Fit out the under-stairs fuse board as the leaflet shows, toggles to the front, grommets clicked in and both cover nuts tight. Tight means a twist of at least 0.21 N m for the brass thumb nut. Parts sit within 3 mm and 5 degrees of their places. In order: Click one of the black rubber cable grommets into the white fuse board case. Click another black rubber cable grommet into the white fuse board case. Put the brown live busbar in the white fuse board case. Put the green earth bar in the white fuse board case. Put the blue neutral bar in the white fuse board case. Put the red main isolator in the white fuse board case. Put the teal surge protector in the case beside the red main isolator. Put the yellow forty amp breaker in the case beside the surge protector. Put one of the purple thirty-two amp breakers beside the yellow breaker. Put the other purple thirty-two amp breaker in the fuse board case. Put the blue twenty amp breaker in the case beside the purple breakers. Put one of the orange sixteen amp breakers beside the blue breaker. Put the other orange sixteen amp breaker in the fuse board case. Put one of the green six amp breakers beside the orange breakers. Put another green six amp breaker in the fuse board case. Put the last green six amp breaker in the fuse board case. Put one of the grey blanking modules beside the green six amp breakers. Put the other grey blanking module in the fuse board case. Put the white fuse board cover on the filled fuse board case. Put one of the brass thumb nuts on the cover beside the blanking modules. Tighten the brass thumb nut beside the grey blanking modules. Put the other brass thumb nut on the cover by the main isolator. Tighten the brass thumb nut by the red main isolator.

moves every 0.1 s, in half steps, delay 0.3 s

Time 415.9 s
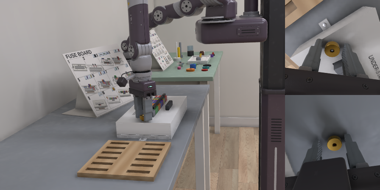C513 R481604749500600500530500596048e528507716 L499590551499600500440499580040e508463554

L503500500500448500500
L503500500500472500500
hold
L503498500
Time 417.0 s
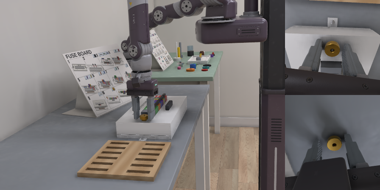C513 R481604749500600500530500596048e528507716 L499590551499600500408499538040e509463554

L503500500500500500494
L503498500501500502494
L503498500501500502494
L503498500500500500494
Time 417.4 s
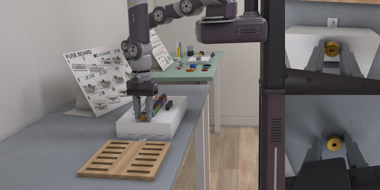C513 R481604749500600500530500596048e528507716 L499590551499600500408499538028e508463554

hold
L503498500500500500494
hold
hold
hold
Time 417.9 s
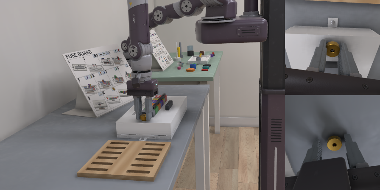C513 R481604749500600500530500596048e528507716 L499590551499600500408499538025e508463554

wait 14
L503498500500512500500
L503498500500542500500
L503498500500568500500
L503498500498580501500
L503498500498582501500
L503498500500582500500
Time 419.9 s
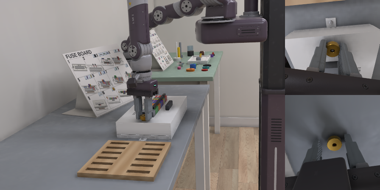C513 R481604749500600500530500596048e528507716 L499590551499600500417499556025e508463554

L503498500500582500500
L503498500500580500500
L503498500500580500500
L503498500500580500500
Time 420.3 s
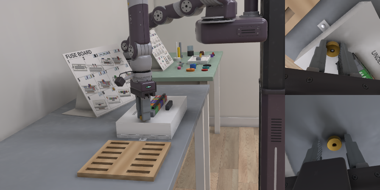C513 R481604749500600500530500596048e528507716 L499590551499600500463499593025e509463554

L503498500500580500500
L503498500500580500500
L503498500500582500500
L503498500500580500500
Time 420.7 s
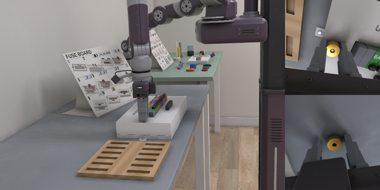C513 R481604749500600500530500596048e528507716 L499590551500600501522499598025e508463554

L503498500500582500500
L503498500500580500500
L503498500500580500500
L503498500500580500500
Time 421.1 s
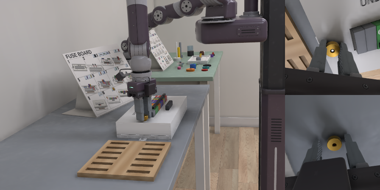C513 R481604749500600500530500596048e528507716 L499590551500600501573499568025e508463554

L503498500500580500500
L503498500500580500500
L503498500500580500500
L503498500500568500500
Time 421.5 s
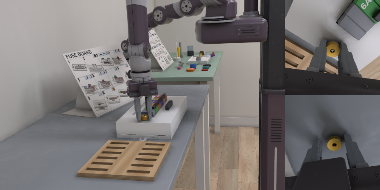C513 R481604749500600500530500596048e528507716 L499590551501600501599499515025e507463554

L503498500500538500500
hold
hold
L503498500500500500514
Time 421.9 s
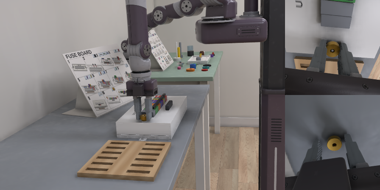C513 R481604749500600500530500596048e528507716 L499590551501600500593499463025e507463554

hold
hold
hold
L503498500
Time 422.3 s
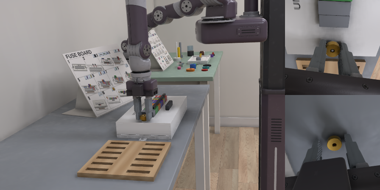C513 R481604749500600500530500596048e528507716 L499590551501600500592499461039e507463554

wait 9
L503498500500500500494
hold
L503500500500500500494
hold
L503498500500500500494
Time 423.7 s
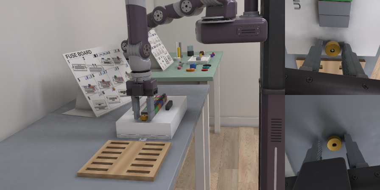C513 R481604749500600500530500596048e528507716 L499589551501600500592499462034e506463554

hold
L503498500501500502494
hold
hold
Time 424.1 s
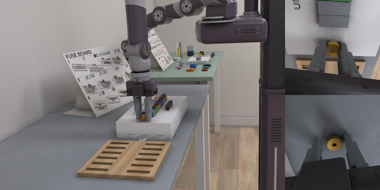C513 R481604749500600500530500596048e528507716 L499590551501600500592499462025e506463554

hold
hold
hold
hold
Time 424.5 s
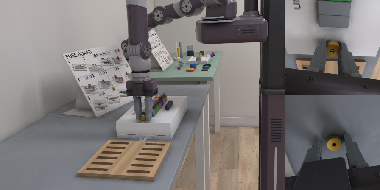C513 R481604749500600500530500596048e528507716 L499590551501600501592500462025e507463554

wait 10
L503498500500500500515
hold
hold
hold
hold
hold
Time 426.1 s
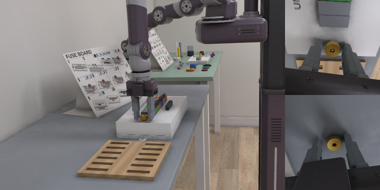C513 R481604749500600500530500596048e528507716 L499590551501600501592500462040e507463554

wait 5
L503500500500490500500
L503500500500466500500
L503498500500446500500
L502498499500438500500
L502498499498436501500
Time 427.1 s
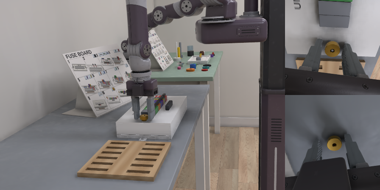C513 R481604749500600500530500596048e528507716 L499590551501600501593500464040e507463554

L503500500498438501500
L501498502500436500500
L500498500500436500500
L502498499500438500500
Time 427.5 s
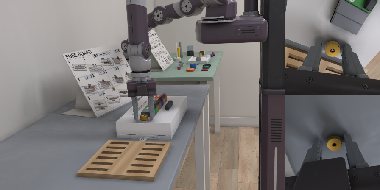C513 R481604749500600500530500596048e528507716 L499590551501600501600499506040e507463554

L503500500500438500500
L503498500500436500500
L503498500498438501500
L503498500498438501500
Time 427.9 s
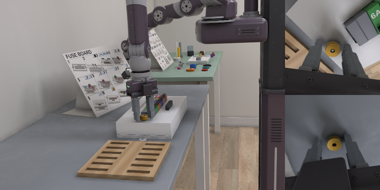C513 R481604749500600500530500596048e528507716 L499590551500600501587499550040e507463554

L501498502500438500500
L503500500500438500500
L502500499500436500500
L502498499500436500500
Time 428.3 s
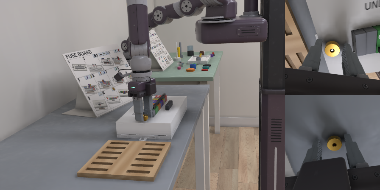C513 R481604749500600500530500596048e528507716 L499590551500600500555500584040e508463554

L503498500500438500500
L502498499499438498500
L502498499499438498500
L503500500500438500500
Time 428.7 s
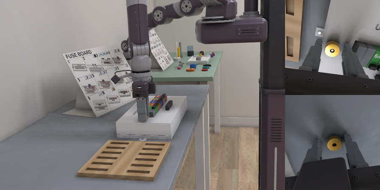C513 R481604749500600500530500596048e528507716 L499590551500600500505500600040e507463554

L503500500498438501500
L503498500498438501500
L504498502500438500500
L501498502500438500500
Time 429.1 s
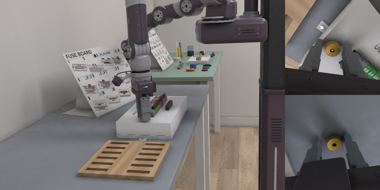C513 R481604749500600500530500596048e528507716 L499590551501600500466500594040e507463554

L501500502500438500500
L503500500500438500500
L503498500500446500500
L502498499500470500500
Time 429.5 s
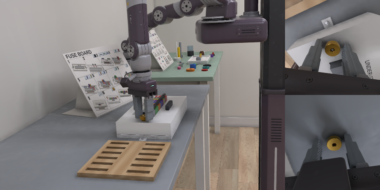C513 R481604749500600500530500596048e528507716 L499590551501600500423501564040e507463554

hold
hold
L504498499
hold
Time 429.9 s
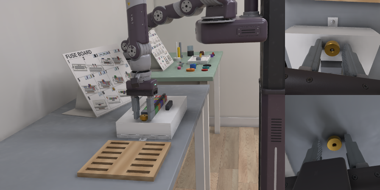C513 R481604749500600500530500596048e528507716 L499590551501600500407501538040e507463554

hold
hold
L503500500500500500494
hold
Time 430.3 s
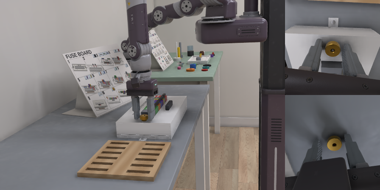C513 R481604749500600500530500596048e528507716 L499590551501600500408501538040e507463554

L503498500500500500494
L501498502500500500494
L501498502500500500494
L503500500500500500494
L503500500500500500494
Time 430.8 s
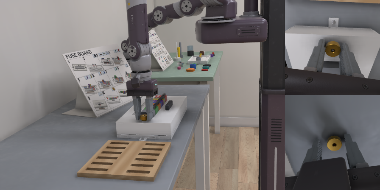C513 R481604749500600500530500596048e528507716 L499590551501600500408501538028e507463554

hold
hold
L503498500
hold
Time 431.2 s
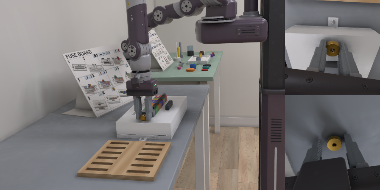C513 R481604749500600500530500596048e528507716 L499590551501600500408501538025e507463554

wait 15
L503498500500504500500
L503498500500516500500
L503498500500528500500
L503498500500532500500
L503498500500532500500
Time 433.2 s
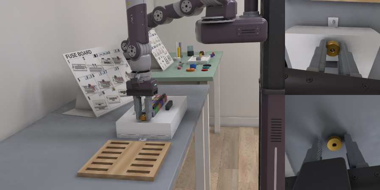C513 R481604749500600500530500596048e528507716 L499590551501600500409501541025e507463554

L503498500500532500500
L503498500500532500500
L503498500500530500500
L503498500500530500500
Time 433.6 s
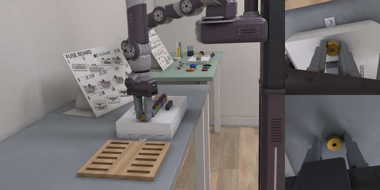C513 R481604749500600500530500596048e528507716 L499590551501600500420501560025e507463554

L503498500500532500500
L503498500500532500500
L503498500500530500500
L503498500500532500500
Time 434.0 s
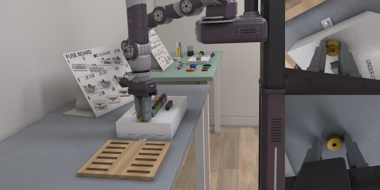C513 R481604749500600500530500596048e528507716 L499590551501600500439501579025e507463554

L503498500500532500500
L503498500501532502500
L503498500501532502500
L503498500500532500500
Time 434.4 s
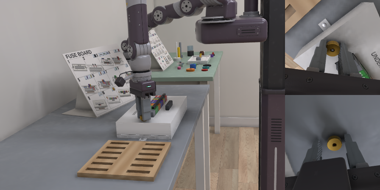C513 R481604749500600500530500596048e528507716 L499590551501600499456501590025e507463554

L503498500500532500500
L503498500500526500500
L503498500500514500500
hold
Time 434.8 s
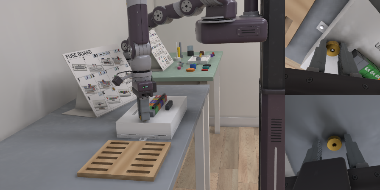C513 R481604749500600500530500596048e528507716 L499590551500600500478500598025e507463554

hold
L503498500500512500500
L503498500500540500500
L503498500500564500500
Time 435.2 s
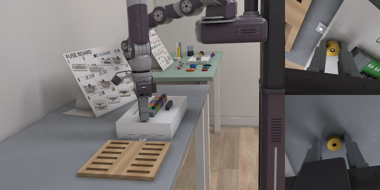C513 R481604749500600500530500596048e528507716 L499590551500600500487500599025e508463554

L503498500500574500500
L503498500502576499500
L503498500503576500500
L503498500501576502500
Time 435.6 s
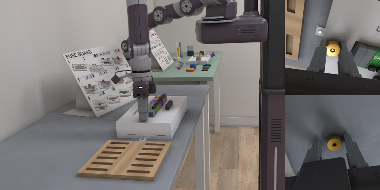C513 R481604749500600500530500596048e528507716 L499590551500600500519500598025e508463554

L503498500501576502500
L503498500500576500500
L503498500500576500500
L503498500500574500500
